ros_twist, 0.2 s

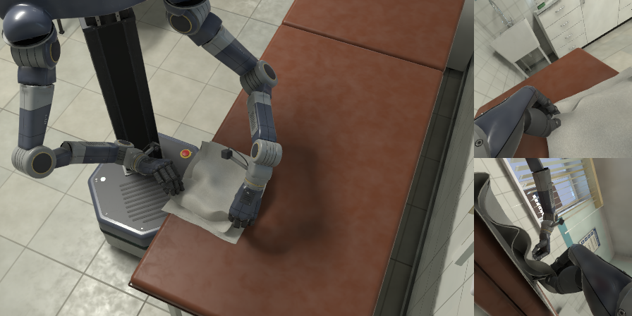R 385 51 738, 86 30 -41, 24 47 85, 0, tips 15 39 125, 21 53 126, 3 47 125, -13 47 122, -28 49 110. L 543 175 742, -10 -10 -99, -73 68 0, 0, tips 15 -37 125, 22 -53 126, 3 -51 126, -13 -48 122, -28 -49 110. Camera 1214 -85 2073, -53 21 -82, 36 93 0

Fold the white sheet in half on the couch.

right_twist: {linear: {x: 0.027, y: -0.026, z: -0.039}, angular: {x: -0.03, y: -0.01, z: 0.01}}
right_gripper: {position: 0.000}
right_thumb: {thumb_x: 0.000, thumb_y: 0.000, thumb_z: 0.000}
right_index: {index_x: 0.000, index_y: 0.000, index_z: 0.000}
right_middle: {middle_x: 0.000, middle_y: 0.000, middle_z: 0.000}
right_ring: {ring_x: 0.000, ring_y: 0.000, ring_z: 0.000}
right_little: {little_x: 0.000, little_y: 0.000, little_z: 0.000}
left_twist: {linear: {x: 0.021, y: -0.027, z: -0.046}, angular: {x: 0.00, y: 0.00, z: 0.00}}
left_gripper: {position: 0.000}
left_thumb: {thumb_x: 0.000, thumb_y: 0.000, thumb_z: 0.000}
left_index: {index_x: 0.000, index_y: 0.000, index_z: 0.000}
left_middle: {middle_x: 0.000, middle_y: 0.000, middle_z: 0.000}
left_ring: {ring_x: 0.000, ring_y: 0.000, ring_z: 0.000}
left_little: {little_x: 0.000, little_y: 0.000, little_z: 0.000}
